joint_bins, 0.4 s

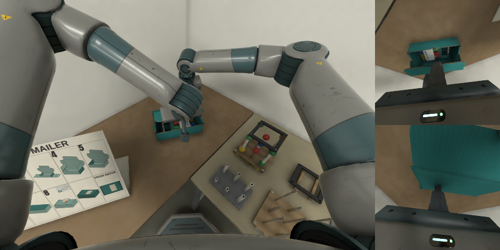R joints 94 16 -101 88 -99 74 61, 697 -9 138, 24 5 -97, -23 97 -1, 0. L joints 110 10 -113 129 -112 86 134, 531 25 194, 55 13 -82, -23 97 0, 0. Torso joints 755. Base. Head -2 50. Camera 133 -3 626, 64 -2 -77, -4 -100 0

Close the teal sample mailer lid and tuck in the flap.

127 128 128 128 127 128 128 5 121 126 124 128 120 129 132 1 128 128 128 128 128 128
